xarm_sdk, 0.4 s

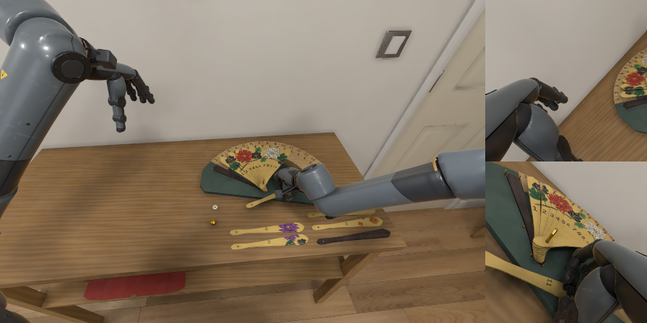R 586 -63 13, 2 1 -100, 94 35 3, 8, tips 17 28 107, 25 62 109, 6 43 75, -13 40 66. L 515 319 345, 0 0 -100, -100 0 0, 96, tips 17 13 122, 29 -106 123, 6 -107 125, -18 -107 121. Base. Head 8 45. Camera 130 12 610, 70 10 -71, 14 -99 0
right.set_servo_cartesian([585.6, -62.6, 13.3, 178.5, -0.3, 110.3])
right.set_gripper_position(69)
right.move_thumb(17.2, 28.3, 107.5)
right.move_index(25.3, 61.7, 109.4)
right.move_middle(5.6, 43.4, 74.6)
right.move_ring(-13.1, 39.9, 66.5)
left.set_servo_cartesian([515.0, 319.4, 345.4, 180.0, 0.0, -90.0])
left.set_gripper_position(850)
left.move_thumb(16.8, 12.6, 122.0)
left.move_index(29.1, -106.0, 123.5)
left.move_middle(5.6, -106.9, 124.6)
left.move_ring(-18.0, -107.0, 121.0)
base.move(0.0, 0.0, 0.0)
head.move(8.3, 45.3)

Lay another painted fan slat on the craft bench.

right.set_servo_cartesian([585.5, -62.9, 12.4, 178.5, -0.3, 110.3])
right.set_gripper_position(33)
right.move_thumb(18.1, 30.1, 106.5)
right.move_index(25.3, 57.8, 108.0)
right.move_middle(5.6, 43.5, 69.1)
right.move_ring(-13.2, 40.3, 61.3)
left.set_servo_cartesian([515.2, 319.3, 345.4, 180.0, 0.0, -90.0])
